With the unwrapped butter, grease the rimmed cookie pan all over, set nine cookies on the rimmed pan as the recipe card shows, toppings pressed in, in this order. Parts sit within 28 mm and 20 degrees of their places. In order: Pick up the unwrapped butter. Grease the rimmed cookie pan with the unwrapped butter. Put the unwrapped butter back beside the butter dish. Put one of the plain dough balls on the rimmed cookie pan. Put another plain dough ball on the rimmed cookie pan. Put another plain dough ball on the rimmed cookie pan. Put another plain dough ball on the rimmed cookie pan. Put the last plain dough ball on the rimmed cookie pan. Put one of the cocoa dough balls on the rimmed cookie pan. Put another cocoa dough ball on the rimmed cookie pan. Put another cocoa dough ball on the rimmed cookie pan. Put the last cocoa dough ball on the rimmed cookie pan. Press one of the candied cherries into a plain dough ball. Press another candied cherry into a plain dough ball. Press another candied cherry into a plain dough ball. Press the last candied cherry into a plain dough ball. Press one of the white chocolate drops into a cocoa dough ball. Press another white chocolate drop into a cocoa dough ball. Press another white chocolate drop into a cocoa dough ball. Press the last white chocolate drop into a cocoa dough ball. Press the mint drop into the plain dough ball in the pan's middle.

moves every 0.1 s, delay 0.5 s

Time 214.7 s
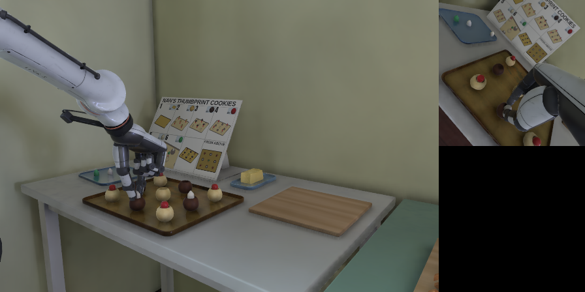C511 R445574467501600501536499593002t521550676i523582678m510564589r485561580l469559573e396474345

R487481523500499500500t500493500i499508500m500499506r501497504l501498503
R480487536500498500500r500498504l500499505
R476493545m499498511r500497509l500498504
R475496546500499500500t500498500i499502500m499500506r500499506l502496505
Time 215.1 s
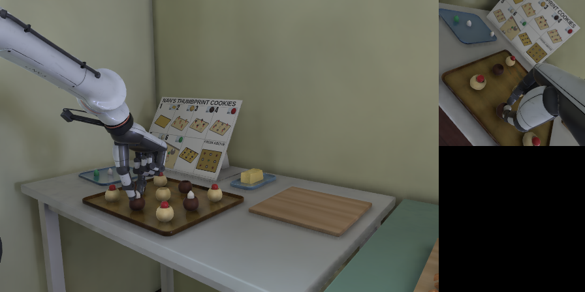C511 R444573467500600501536499593004t522548676i523584678m510564589r485561580l469559573e396474345

R474498547501498500500m499502506l502497505
R475499547m500500503r500500503
R474499547502498501500m500500503r500500503
R473500547m500500503r500500503l500500502
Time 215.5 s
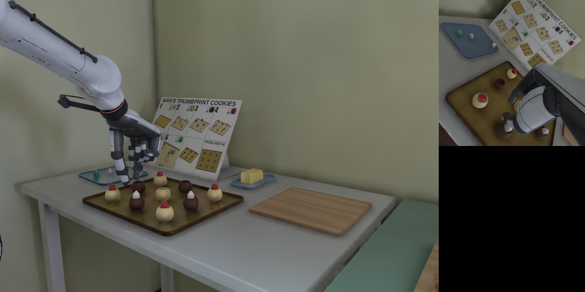C511 R438566479501600500535499594014t521542676i522591678m510563594r486559583l469558576e399473349

R475500546501498500500m500500503r500500503
R476500547501498500500r500499502l500501502
R477499547502498501500m500499502
R476498548
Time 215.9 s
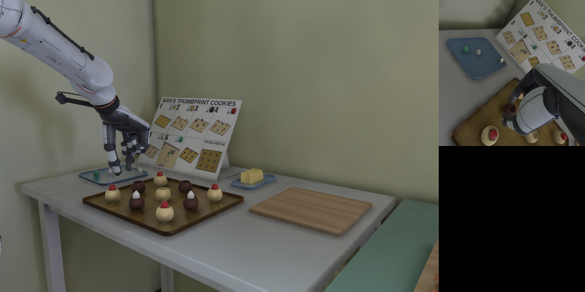C511 R427565500501600500533500594016t521541676i522593678m509563602r486558590l470554582e404473366

R476499546502498500500
R476501546
R479506542502498500500
R482511534
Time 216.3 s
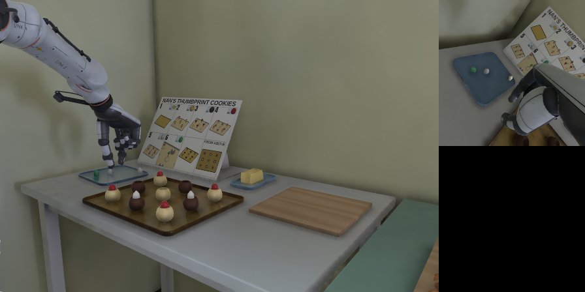C511 R415566521501600499530501595016t521541676i522593678m509562605r486557593l470555584e404477385

R488515520502499501500
R494515509
R498509502
hold
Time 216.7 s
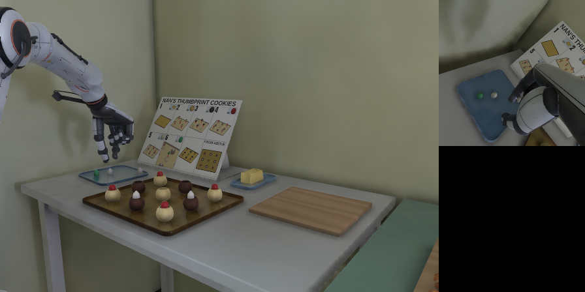C511 R404566542501600499528500596015t521541676i522593678m509562605r486557593l470555584e402485404

hold
R501499499
hold
hold
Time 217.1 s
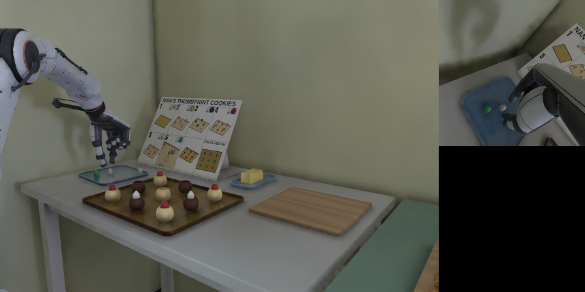C511 R399573550500600500526500596015t521541676i522593678m509562605r486557593l470555584e400492414

R501506503
R502513507
R502517506
R501513503t500502500i500496500
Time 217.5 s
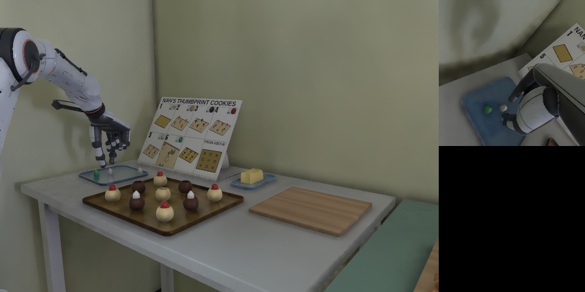C511 R399574550500600501526499596015t521541676i522593678m509562605r486557593l470555584e400492414

R500508501t500504500i500494500
R500504499i500494500
Rt500504500i501494499
Rt500503500i501494500
